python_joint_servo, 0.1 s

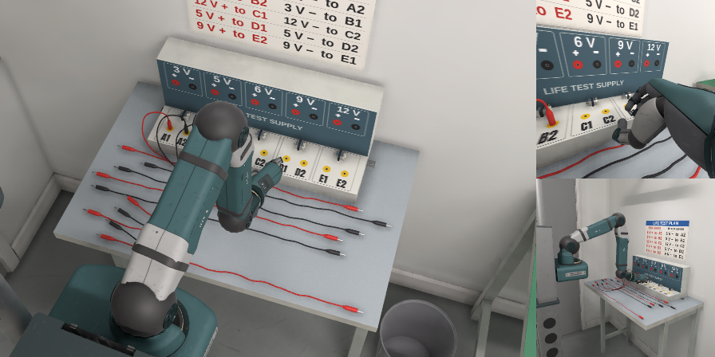R joints 5 58 124 -68 47, 604 -10 75, 60 39 -70, 72 -64 25, 10, tips 17 29 106, 18 65 107, 7 43 74. Torso joints 706. Base. Camera -316 -374 1517, 52 20 -83, 36 -93 0
arm.servo_j([0.082, 1.010, 2.161, -1.181, 0.817])
arm.gripper.move(0.010)
arm.move_thumb(0.017, 0.029, 0.106)
arm.move_index(0.018, 0.065, 0.107)
arm.move_middle(0.007, 0.043, 0.074)
torso.move(0.706)
base.move(0.000, 0.000, 0.000)

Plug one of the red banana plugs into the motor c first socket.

arm.servo_j([0.135, 0.963, 2.189, -1.107, 0.662])
